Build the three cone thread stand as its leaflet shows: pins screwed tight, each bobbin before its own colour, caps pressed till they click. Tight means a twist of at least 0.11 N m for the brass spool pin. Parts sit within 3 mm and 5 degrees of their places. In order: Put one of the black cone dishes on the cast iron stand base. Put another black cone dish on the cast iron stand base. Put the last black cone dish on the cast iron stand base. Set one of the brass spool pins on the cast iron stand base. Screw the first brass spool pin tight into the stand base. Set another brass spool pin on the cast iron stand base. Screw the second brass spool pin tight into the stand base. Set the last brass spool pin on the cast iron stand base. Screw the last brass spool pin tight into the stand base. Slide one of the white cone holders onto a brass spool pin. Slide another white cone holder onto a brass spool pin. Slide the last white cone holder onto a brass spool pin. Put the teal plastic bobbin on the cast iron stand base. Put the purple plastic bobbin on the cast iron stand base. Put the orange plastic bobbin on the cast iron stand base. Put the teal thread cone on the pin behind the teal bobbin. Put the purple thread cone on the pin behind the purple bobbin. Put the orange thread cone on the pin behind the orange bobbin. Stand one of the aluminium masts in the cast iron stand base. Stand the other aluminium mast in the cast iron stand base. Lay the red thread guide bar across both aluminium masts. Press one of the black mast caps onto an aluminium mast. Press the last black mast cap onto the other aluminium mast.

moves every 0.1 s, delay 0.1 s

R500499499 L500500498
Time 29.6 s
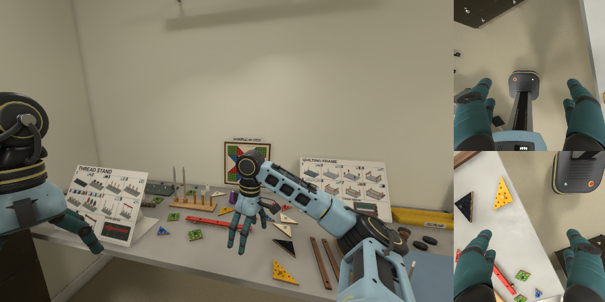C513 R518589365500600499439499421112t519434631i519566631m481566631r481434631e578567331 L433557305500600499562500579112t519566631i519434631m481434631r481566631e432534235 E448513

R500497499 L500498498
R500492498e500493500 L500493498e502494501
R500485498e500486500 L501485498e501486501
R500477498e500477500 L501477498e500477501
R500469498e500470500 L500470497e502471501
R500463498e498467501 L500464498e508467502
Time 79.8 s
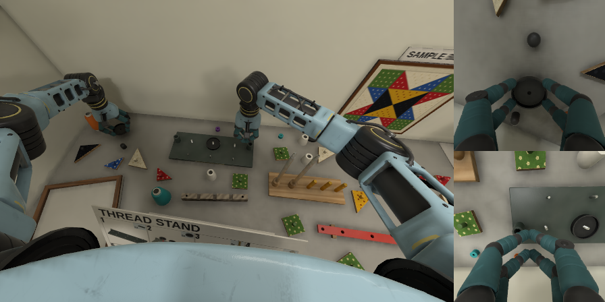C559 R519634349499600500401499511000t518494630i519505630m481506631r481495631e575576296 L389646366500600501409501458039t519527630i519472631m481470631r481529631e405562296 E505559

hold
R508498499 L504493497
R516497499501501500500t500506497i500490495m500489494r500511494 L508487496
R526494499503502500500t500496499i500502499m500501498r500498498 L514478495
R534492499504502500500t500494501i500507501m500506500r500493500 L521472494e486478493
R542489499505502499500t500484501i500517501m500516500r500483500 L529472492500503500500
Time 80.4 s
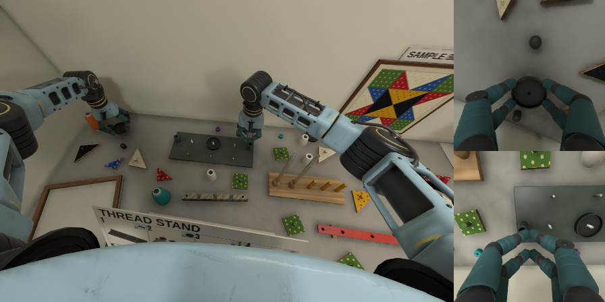C559 R523633349499600501401499512000t518492630i519506630m481507630r481493630e581576295 L391643365500600501409500458039t519527630i519472631m481470631r481529631e401557293 E505559

R548488499505502499500t500493501i500508501m500508501r500492501 L537478491500505500500
R551487499505503499500t500486500i500516500m500516500r500484500 L544486489500508499500
R552488499505503499500t500496500i500506500m500505500r500495500 L549493489500510499500
R552488500506503499500t500486500i500516500m500515500r500485500 L552497489499511499500
R551490501506503499500t500496500i500505500m500505500r500495500 L553498489499511500500
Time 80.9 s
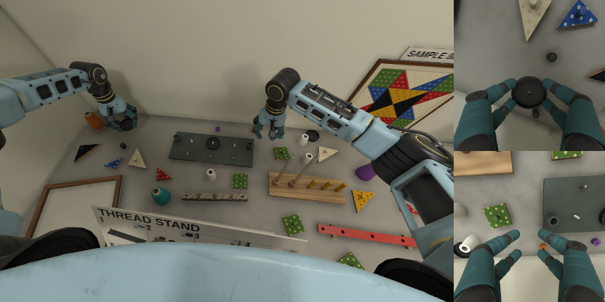C559 R541628350500600508401499515030t518477631i519523631m481523631r481477631e596574289 L406636363500600501406501466039t519527630i519473631m481470631r481529631e397551291 E505559

R552493502505503499500t500486500i500515500m500515500r500485500e531490481 L554499489500512500500
R552497503505503499500t500496500i500504500m500505500r500495500 L554499488500512500500
R552501504505503498500t500486500i500515500m500515500r500485500 L553499488500512499500
R551505506505503498500t500496500i500505500m500505500r500495500 L553499488500512499500
R550507507505503498500t500485500i500515500m500515500r500485500 L554499489500511499500i501515496m501517496r501483496
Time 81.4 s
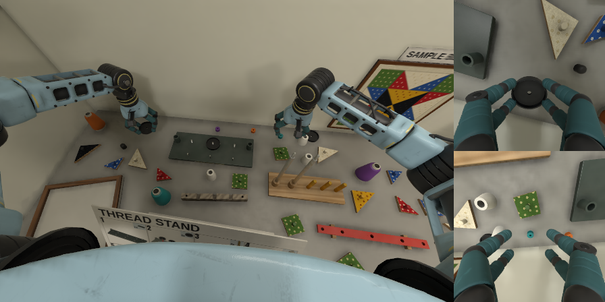C559 R561627352502599516402499519061t518461632i519538632m481538631r481462632e608572282 L426636359500600501402500481039t519527630i519473631m481470631r481529631e400550294 E505559

R551508507505503499500t500494499i500506499m500506499r500494499 L554499489500511500500
R550509507505503499500t500484499i500516499m500516499r500484499 L554498489500512500500
R548509506505503499500t500494499i500507499m500508499r500492499 L554498488500512500500
R542508505504502499500t500485500i500516500m500516500r500484500 L554498489500512499500e523498516
R537506505504502499500t500496500i500506500m500506500r500494500 L552498489500511499500
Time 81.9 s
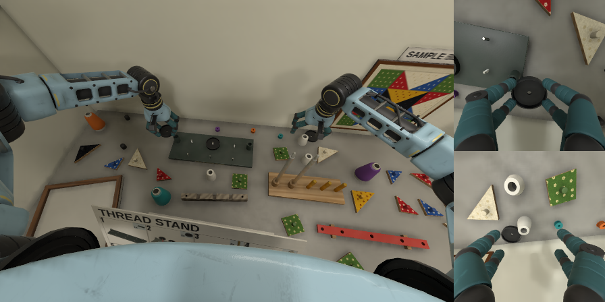C559 R580631356504598522403499522091t518446631i519553631m481553631r481447631e614571275 L447636356500600501400500497039t519527630i519473631m481470631r481529631e406550299 E505559

R529505504t500490500i500511500m500511500r500489500e506497494 L549500490500511499500
R522504502502501499500 L543503491500510500500
R514502500 L532510492500508500500i501515496m501517496r501483496
L521517494t499492499i501515496m501517496r501483496
L510519496i501515496m501517496r501483496
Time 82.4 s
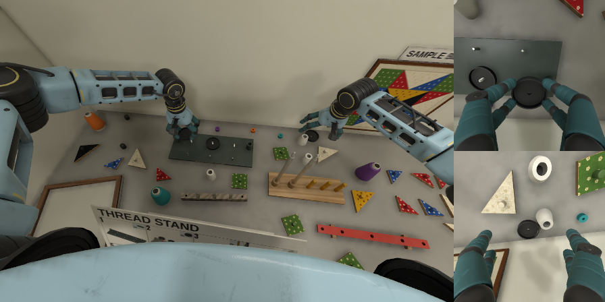C559 R590633357505597524403499524112t518434631i519566631m481566631r481434631e616570273 L464637353500600501400500510038t519527630i519473631m481470631r481529631e414550304 E505559

L504518498i501515496m501517496r501483496
Li501515496m501517496r501483496
L500506499i501515496m501517496r501483496
Li501515496m501517496r501483496
Li501515496m502517496r501483496
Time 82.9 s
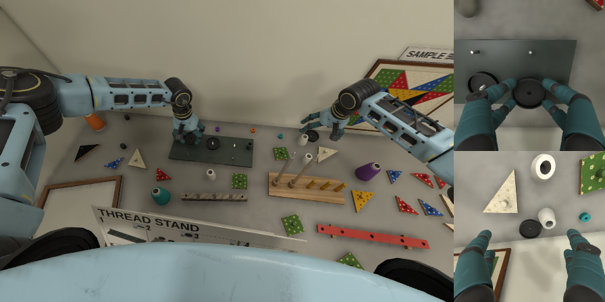C559 R590633357505597525403499524112t518434631i519566631m481566631r481434631e616570273 L466642353500600501401500511039t519527631i519473631m481470631r481529631e416553305 E505559

Li502515496m502517496r502483496
Li502515496m502517496r502483496
Li502515496m502517496r502483496
Li502515496m502517496r502483496
R499499499 L499500499i502515496m502517496r502483496
R498499499 L498500500i502515496m502517496r502483496
Li502515496m502517496r502483496
Li502515496m502517496r502483496
L499500499i502515496m502517496r502483496
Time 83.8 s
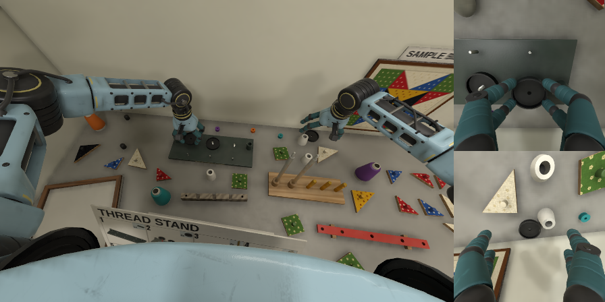C559 R590633358505597525403499524112t518434631i519566631m481566631r481434631e616570273 L466643353500600501401500511039t519527631i519473631m481470631r481529631e416553305 E505559

Li502515496m502517496r502483496
Li502515496m502517496r502483496
Li502515496m502517496r502483496
Li502515496m502517496r502483496
L499500498i502515496m502517496r502483496
Li502515496m502517496r502483496
L498501497i502515496m502517496r502483496
Li502515496m502517496r502483496
L499502498i502515496m502517496r502483496
L499502498i502515496m502517496r502483496
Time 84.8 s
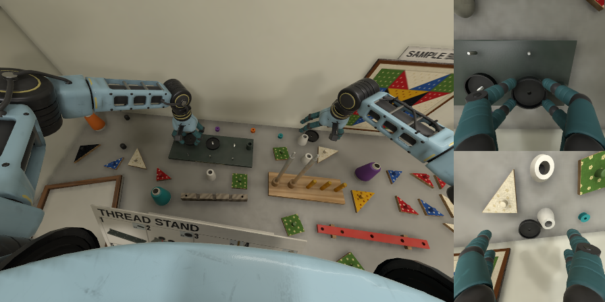C559 R590633358505597525403499524112t518434631i519566631m481566631r481434631e616570273 L465643352500600501401500511039t519527631i519473631m481470631r481529631e416553304 E505559

L500503499i502515496m502517496r502483496
L500503499i502515496m502517496r502483496
L500503499i502515496m502517496r502483496
L499502499i502515496m502517496r502483496
Li502515496m502517496r502483496
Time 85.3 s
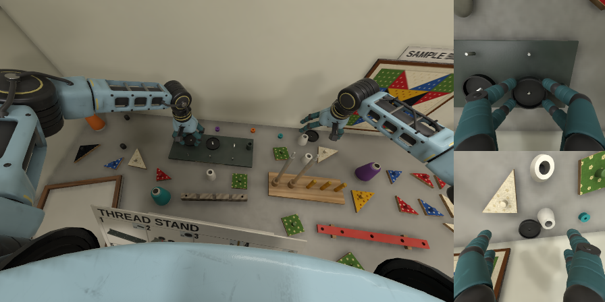C559 R590633357505597525403499524112t518434631i519566631m481566631r481434631e616570273 L465645352500600501401500511039t519527631i519473631m481470631r481529631e416554305 E505559

L499501499i502515496m502517496r502483496
Li502515496m502517496r502483496
Li502515496m502517496r502483496
Li502515496m502517496r502483496
Li502515496m502517496r502483496
Li502515496m502517496r502483496
Li502515496m502517496r502483496
Li502515496m502517496r502483496
L499500499i502515496m502517496r502483496
L499501499i502515496m502517496r502483496
L499503500i502515496m502517496r502483496
